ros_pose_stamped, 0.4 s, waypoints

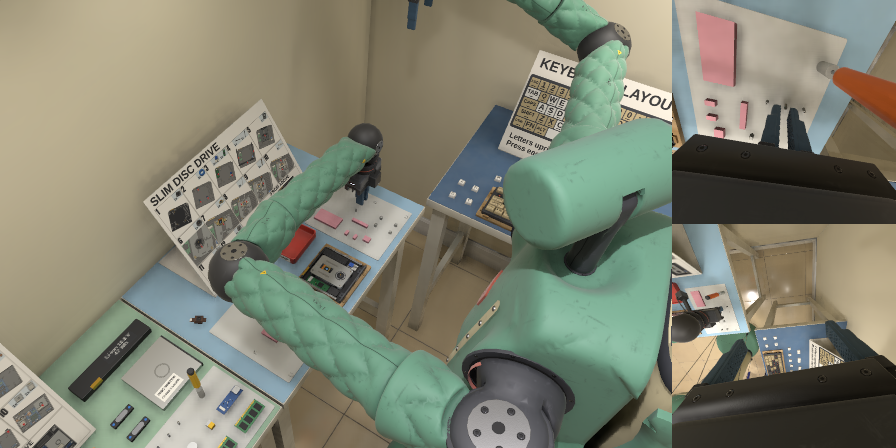R 543 -719 1225, 0 0 -100, 0 -100 0, 110. L 547 -409 836, -1 1 -100, -12 -99 0, 11. Camera 174 535 1978, 27 -57 -78, -90 -44 0
right_pose: {position: {x: 0.5431, y: -0.7186, z: 1.2252}, orientation: {x: -1.000, y: 0.000, z: 0.001, w: 0.000}}
right_gripper: {position: 0.1100}
left_pose: {position: {x: 0.5467, y: -0.4087, z: 0.8358}, orientation: {x: -0.998, y: 0.058, z: 0.004, w: 0.003}}
left_gripper: {position: 0.0112}

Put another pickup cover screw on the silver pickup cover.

right_pose: {position: {x: 0.5429, y: -0.7184, z: 1.2254}, orientation: {x: -1.000, y: 0.000, z: 0.001, w: 0.000}}
left_pose: {position: {x: 0.5486, y: -0.4121, z: 0.8268}, orientation: {x: -0.998, y: 0.058, z: 0.002, w: 0.001}}
left_gripper: {position: 0.0121}
